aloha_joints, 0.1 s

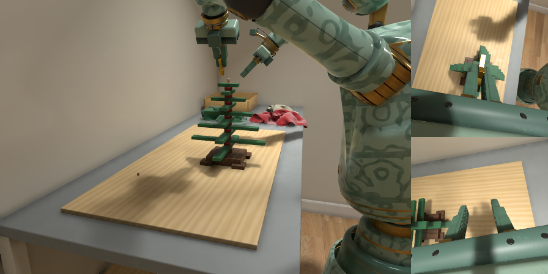R joints 142 51 -111 124 -120 72 41, 545 -171 274, 64 20 -74, 29 -96 0, 40. L joints 142 48 -105 103 -70 78 -49, 500 122 323, 12 -56 -82, -98 -20 -1, 8. Torso joints 227. Base. Camera 105 927 341, 47 -84 -26, -87 -49 0
[2.472, 0.830, -1.839, 1.805, -1.217, 1.353, -0.849, 0.07, 2.487, 0.897, -1.935, 2.160, -2.094, 1.258, 0.708, 0.36, 0.227, 0.000, 0.000, 0.000]

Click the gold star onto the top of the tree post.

[2.471, 0.827, -1.835, 1.823, -1.218, 1.339, -0.826, 0.00, 2.487, 0.897, -1.935, 2.160, -2.094, 1.258, 0.708, 0.36, 0.227, 0.000, 0.000, 0.000]
